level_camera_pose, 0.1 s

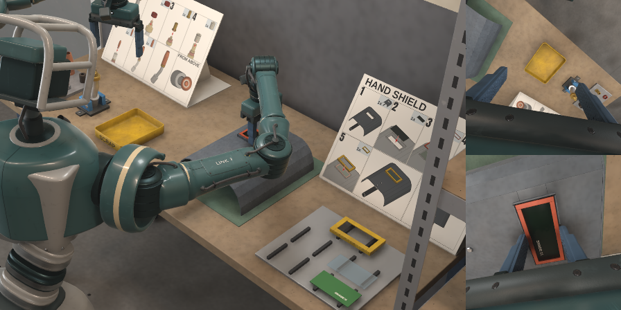R 103 1162 1674, 0 100 0, 71 0 71, 50. L -268 933 1724, 0 100 0, -94 0 35, 110. Base. Camera 2081, 2 59 81, 100 -3 0
R526791668500600500571500571050 L433733681500600500406500535110 B500500500

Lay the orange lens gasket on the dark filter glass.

R526792668500600500571500571046
